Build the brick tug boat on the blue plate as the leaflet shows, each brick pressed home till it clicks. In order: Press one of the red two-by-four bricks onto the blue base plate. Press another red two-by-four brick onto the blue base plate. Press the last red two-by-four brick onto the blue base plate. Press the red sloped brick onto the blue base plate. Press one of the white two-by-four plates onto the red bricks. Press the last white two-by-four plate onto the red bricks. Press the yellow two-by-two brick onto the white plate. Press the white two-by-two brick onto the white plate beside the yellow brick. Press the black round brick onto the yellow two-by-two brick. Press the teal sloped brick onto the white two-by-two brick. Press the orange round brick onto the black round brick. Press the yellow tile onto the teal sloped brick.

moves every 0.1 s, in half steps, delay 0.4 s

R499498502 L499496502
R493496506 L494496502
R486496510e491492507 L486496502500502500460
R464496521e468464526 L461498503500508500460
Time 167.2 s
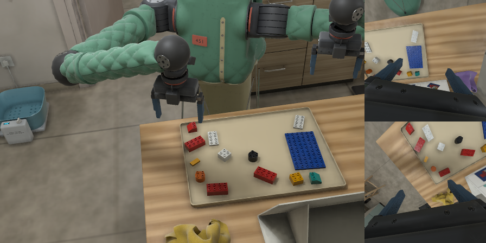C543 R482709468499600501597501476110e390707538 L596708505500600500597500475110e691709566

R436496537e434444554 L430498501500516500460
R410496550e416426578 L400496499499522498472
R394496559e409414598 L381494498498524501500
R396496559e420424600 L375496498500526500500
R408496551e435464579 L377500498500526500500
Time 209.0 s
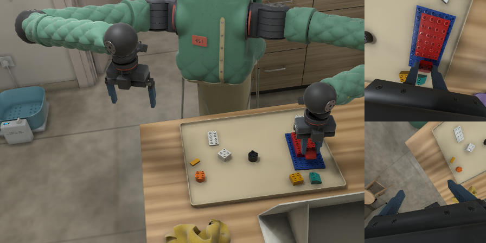C543 R448709487499600501597502476110e358685571 L580759476500600500600500502031e683715550

hold
L497494503
L497494503500498500500
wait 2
L499502502500500500490
L499508504500500500490e496496495
L497520505500500500490
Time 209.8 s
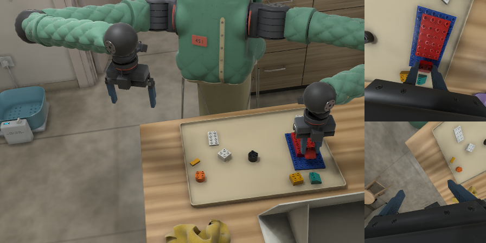C543 R448709487499600501597502476110e358685571 L579759476500600500600500503031e682714549

L497524505
L499522502
L499512502
L499504502
hold
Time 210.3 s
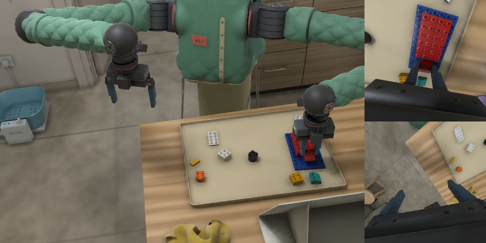C543 R448709487499600501597502476110e358685571 L579763476500600500600500503030e683715550

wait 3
L499498504
L500500506
L498502509
L498504509
L499506504
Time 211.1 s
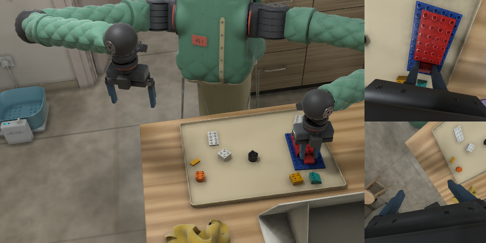C543 R448709487499600501597502476110e358685571 L579765476500600500600500503030e683715550

L499512502
L499516502
L499516502
hold
hold
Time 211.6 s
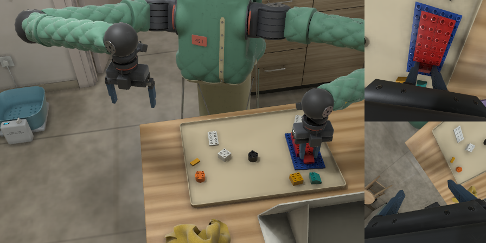C543 R448709487499600501597502476110e358685571 L579766477500600499600500503030e683716550

L499510502
L499502502
hold
hold
L499500502
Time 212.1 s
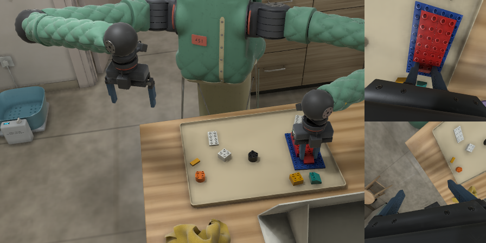C543 R448709487499600501597502476110e358685571 L579766477500600500600500503030e683716550

hold
L499496502
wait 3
L499496502500500500514
L499496502500500500511
hold
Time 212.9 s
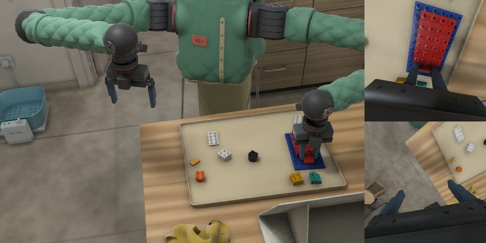C543 R448709487499600501597502476110e358685571 L579766477500600500600500503030e683716550

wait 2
L499490502
L499482504500500500532
L499468504
L497456503500502500500
L483464507500508500500
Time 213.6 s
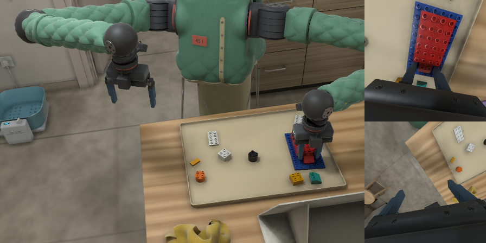C543 R448709487499600501597502476110e358685571 L579766477500600500600500503041e683716550

L466480514499518498500
L441492525499534498500
L414496535500550500500e459480449
L397496542500560500500
L392496545500566500500
